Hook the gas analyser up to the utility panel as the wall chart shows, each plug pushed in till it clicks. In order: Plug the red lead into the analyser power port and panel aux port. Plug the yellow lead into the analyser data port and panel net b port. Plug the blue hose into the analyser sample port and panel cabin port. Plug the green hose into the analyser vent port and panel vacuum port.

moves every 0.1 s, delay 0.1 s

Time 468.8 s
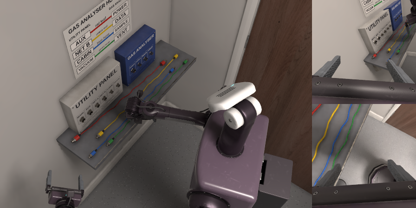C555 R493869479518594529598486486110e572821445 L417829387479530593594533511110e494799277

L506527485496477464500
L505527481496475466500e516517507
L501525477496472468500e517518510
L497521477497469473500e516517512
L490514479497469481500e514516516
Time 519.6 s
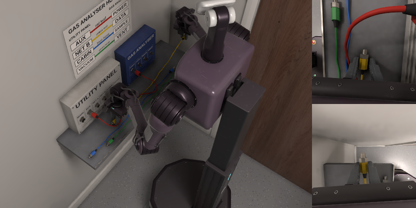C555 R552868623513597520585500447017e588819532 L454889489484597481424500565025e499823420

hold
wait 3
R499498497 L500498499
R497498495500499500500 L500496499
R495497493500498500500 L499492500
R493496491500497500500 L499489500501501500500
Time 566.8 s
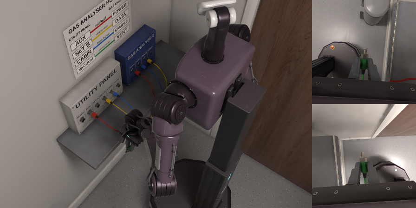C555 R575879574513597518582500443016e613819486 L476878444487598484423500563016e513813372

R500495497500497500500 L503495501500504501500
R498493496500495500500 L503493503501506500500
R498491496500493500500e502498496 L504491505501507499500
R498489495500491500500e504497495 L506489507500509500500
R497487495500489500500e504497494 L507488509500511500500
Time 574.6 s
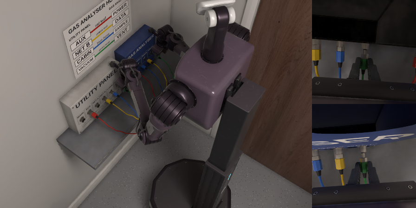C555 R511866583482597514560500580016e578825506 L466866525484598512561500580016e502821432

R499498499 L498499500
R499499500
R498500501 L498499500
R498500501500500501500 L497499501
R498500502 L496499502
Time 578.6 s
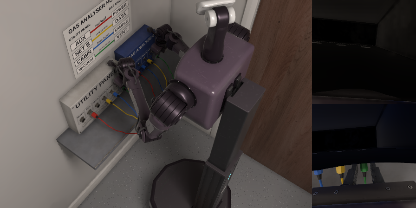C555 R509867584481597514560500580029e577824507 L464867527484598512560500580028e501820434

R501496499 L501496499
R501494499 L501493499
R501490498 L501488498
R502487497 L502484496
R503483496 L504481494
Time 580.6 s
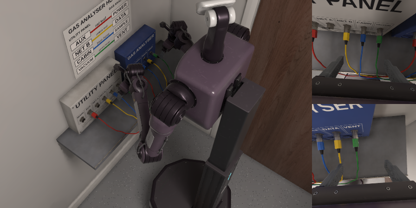C555 R524853580478596516560500580095e585825499 L471849507475595520561500580095e501824411

R507498499 L502499491501500501500
R516496498501500501500 L505497480502500503500
R522495497502500502500 L507495472503500504500
R523495497 L506495469503500504500
R523496497501500501500 L504496470503500504500
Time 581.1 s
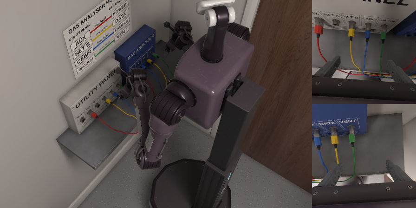C555 R530852579476595518560500580109e588825498 L472848500471593522561500580110e500822401

R522498499501500502500 L503498472503500504500
R520498501501500502500 L502498475502500503500
R518498501501500501500 L502498478501499503500
R515498500501500500500e500499495 L502499481501499503500
R512499500501500500500e501499498 L501501484501500502500
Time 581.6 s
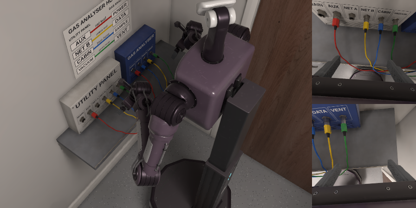C555 R542851578473594519560501580110e585824489 L473847485465590527560500580110e497815382

R509499500501500501500 L501501488501500501500
R506499500e501501502 L501499493
R503499501 L501499496
hold
L501500500
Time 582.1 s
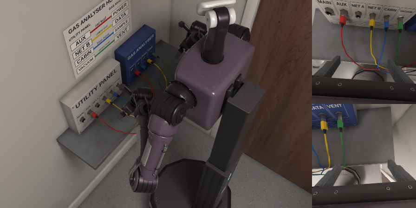C555 R546850579472594521560500580110e585824488 L473847480463589528560500580110e496811375

hold
hold
hold
hold
L502499500
R502500499
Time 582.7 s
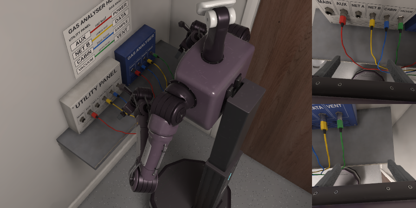C555 R546850579472594521560500580110e585824488 L473847480463589528560500580110e495811375

hold
hold
hold
hold
hold
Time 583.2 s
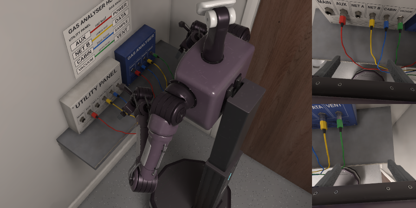C555 R546850579472594521560500580110e585824488 L473847480463589528560500580110e495811375

hold
hold
hold
hold
hold
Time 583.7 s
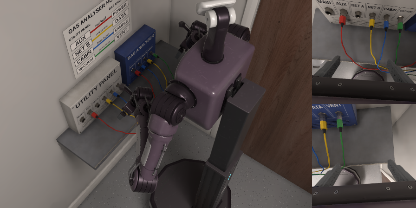C555 R546850579472594521560500580110e585824488 L473847480463589528560500580110e495811375

done
